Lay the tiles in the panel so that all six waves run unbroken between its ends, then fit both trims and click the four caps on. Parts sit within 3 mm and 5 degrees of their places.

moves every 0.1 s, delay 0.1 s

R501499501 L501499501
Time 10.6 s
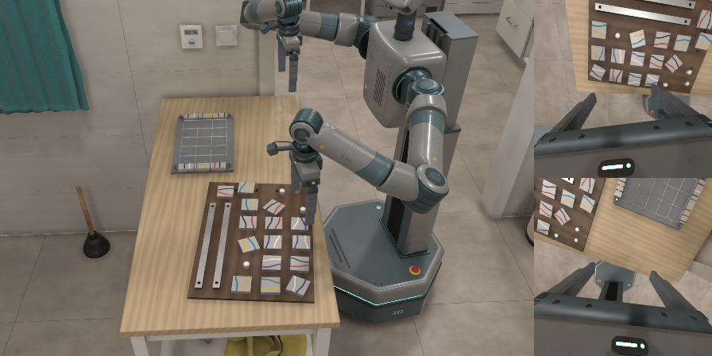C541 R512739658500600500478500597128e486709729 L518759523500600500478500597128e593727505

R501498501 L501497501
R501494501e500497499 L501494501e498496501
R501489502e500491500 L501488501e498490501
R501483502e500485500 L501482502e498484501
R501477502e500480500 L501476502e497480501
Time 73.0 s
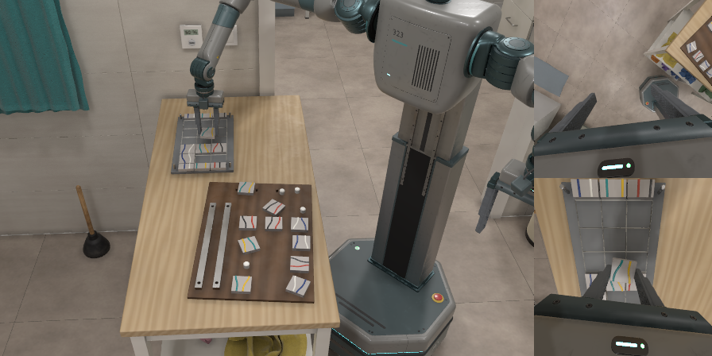C541 R439800671500600500600500492054e482672710 L614699429500600500427500569128e686667455

R486509537501490500500
R491512522500494501500
R497511509
R499507504
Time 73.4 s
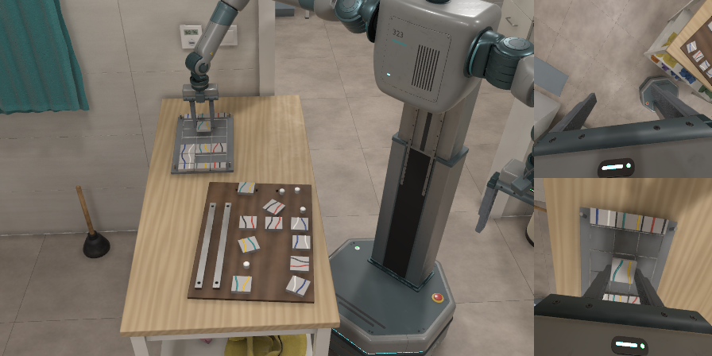C541 R434804684500600500600500503054e483671711 L614699429500600500427500569128e686667455

hold
hold
R501499500
hold
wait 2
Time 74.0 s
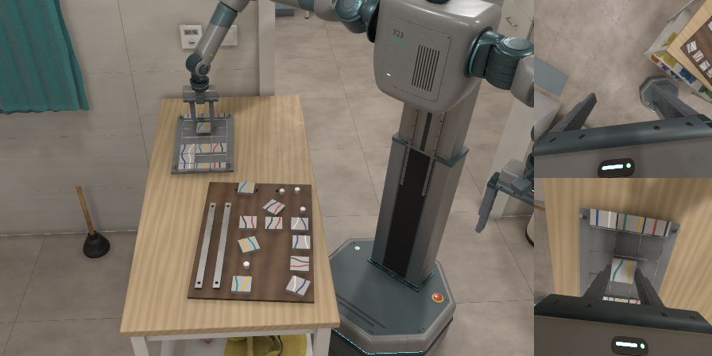C541 R434805684500600500600500504054e482672710 L614699429500600500427500569128e686667455

hold
R502498499
R502498498
hold
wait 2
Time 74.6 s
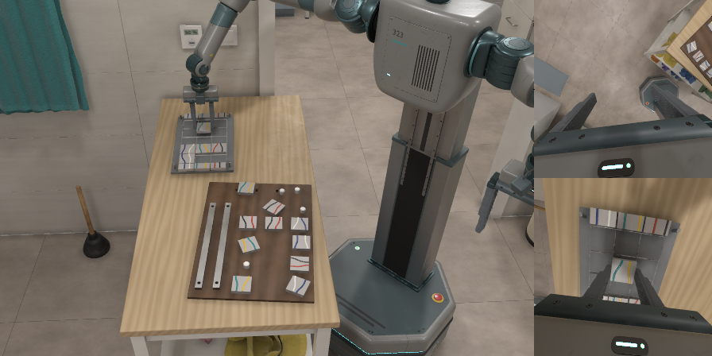C541 R434805684500600500600500504054e482672710 L614699429500600500427500569128e686667455

R501502501
R501506501
R502510502
R501511501
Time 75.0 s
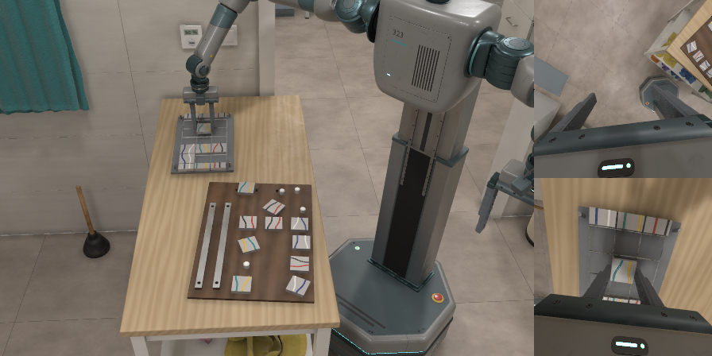C541 R434806684500600500600500504054e482673710 L614699429500600500427500569128e686667455

R501508501
R501505500
hold
R501500500500499500514
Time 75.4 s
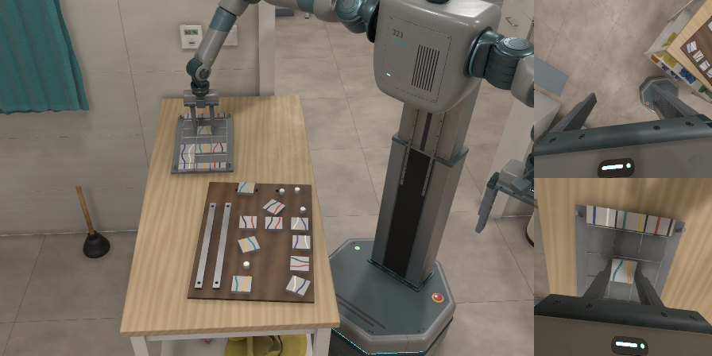C541 R434809684500600500600500504054e481675708 L614699429500600500427500569128e686667455

R501500500500499500508
hold
hold
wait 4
R501493501
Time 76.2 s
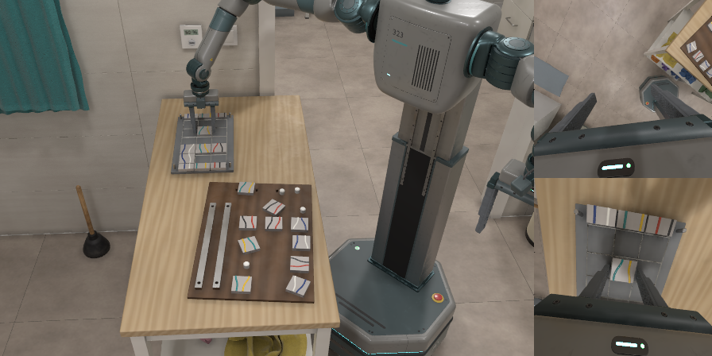C541 R434810684500600500600500504062e481675708 L614699429500600500427500569128e686667455

R501486501500500500504
R503477497500499500500
R508473490500497500500
R518477475500492500500
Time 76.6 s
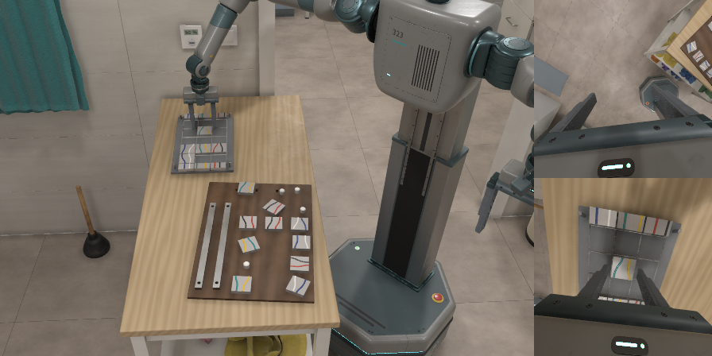C541 R434805683500600500600500505066e482673709 L614699429500600500427500569128e686667455

R528485459500487500500
R539493445500482500500
R547498436500479500500
R552500432500477500500
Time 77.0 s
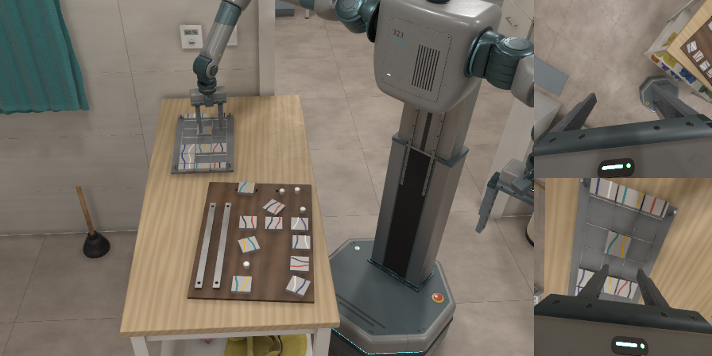C541 R444800669500600500598500521066e484670711 L614699429500600500427500569128e686667455

R554501430500477500500
R553501430499477499500
R552502431499477499500e481527472
R552501431499477499500e479530465
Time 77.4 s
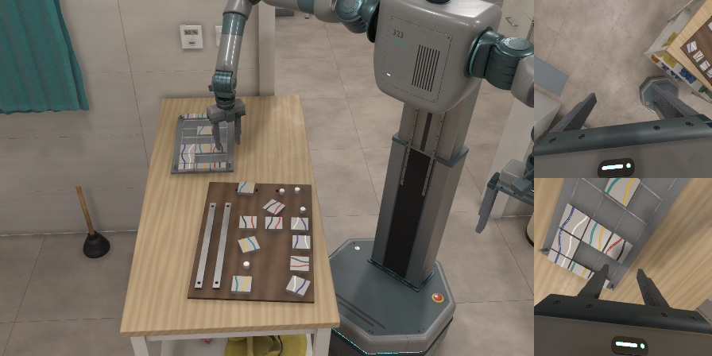C541 R461801645500600500589500546066e480675707 L614699429500600500427500569128e686667455

R552500429500477500500e476532458
R552498428500476500500e476536450
R549498428500476500500e477538445
R547498429500477500500e479539438
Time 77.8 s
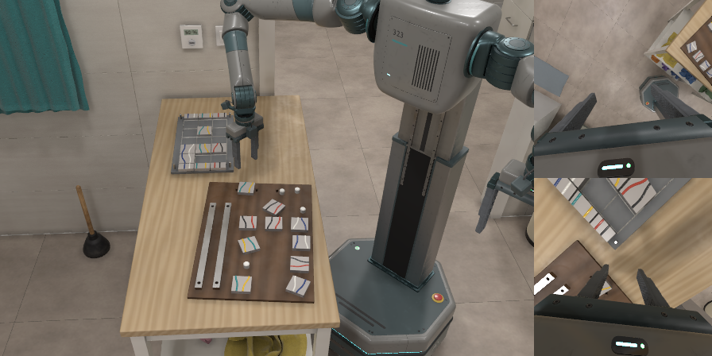C541 R478801621500600500572500569066e472686694 L614699428500600500427500569128e686667455

R547500429500477500500e481539431
R548500430500477500500e484537426
R549500432500477499500e489535422
R549499432500477499500e494533419
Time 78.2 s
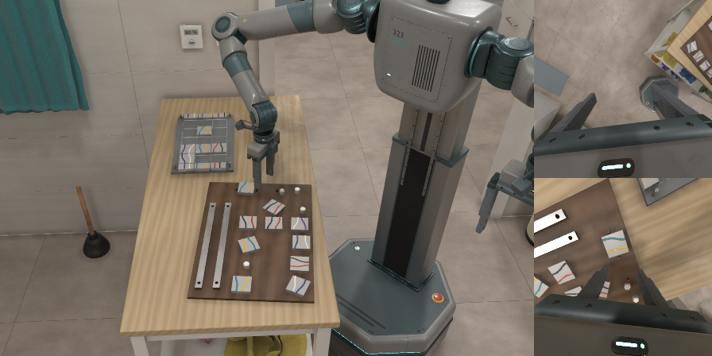C541 R494801596500600500551500586066e465699672 L614699428500600500427500569128e686667455

R549498432499477500500e499529416
R547497433499477500500
R543498436499478500500
R537499444500481500500
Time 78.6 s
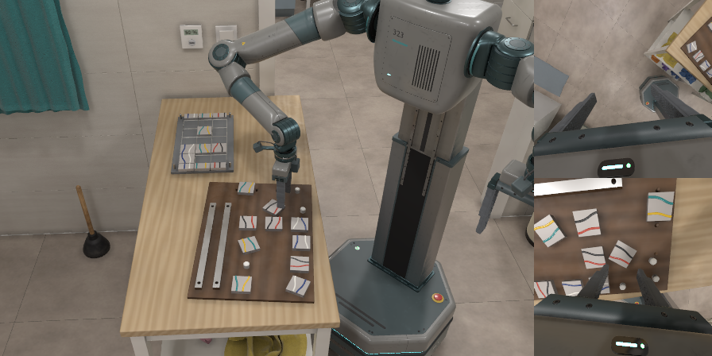C541 R510801572500600500526500597066e464710644 L614699428500600500427500569128e686667455

R530501454500485500500
R521503469500491500500
R512506482499495500500
R506506494
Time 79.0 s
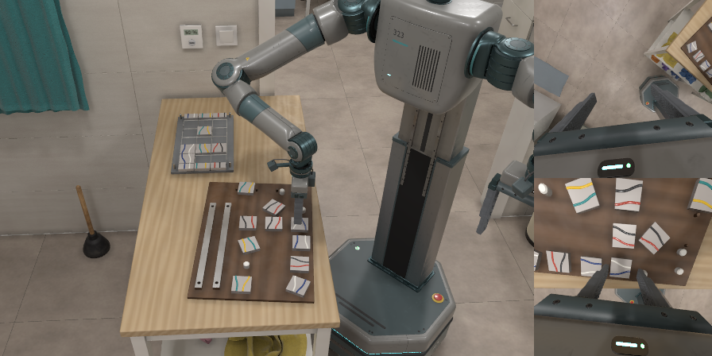C541 R519801557500600501509499600066e467714622 L614699428500600500427500569128e686667455

R503504499
hold
hold
hold
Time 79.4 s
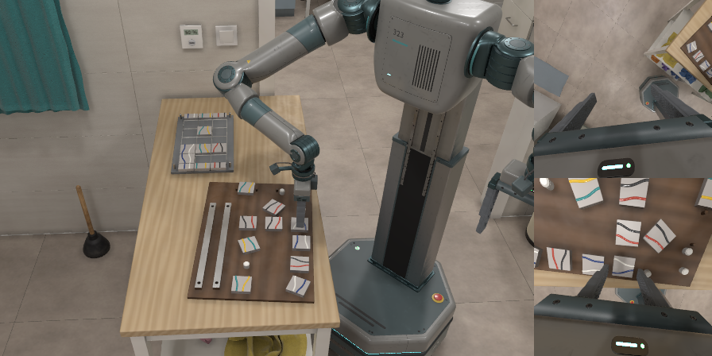C541 R520803556500600500508500600066e469716620 L614699428500600500427500569128e686667455

hold
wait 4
R499500502
R499500503
hold
